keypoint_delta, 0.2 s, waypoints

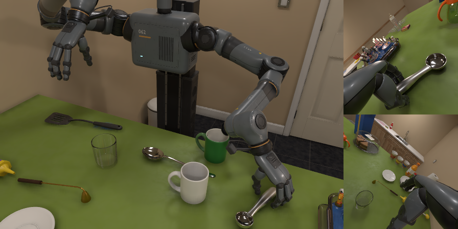R -286 319 775, 0 100 0, -42 0 -91, 96, tips 17 -13 122, 29 106 124, 6 107 125, -18 107 121. L 285 611 543, -1 100 0, -68 0 73, 40, tips 17 -19 124, 26 -75 125, 6 -76 125, -15 -75 121. Camera 628, 1 53 85, 100 -2 0

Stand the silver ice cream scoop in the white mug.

R501500498499500501499500501 L500499499507500493493501509t500495500i499506500m500505500r500505500
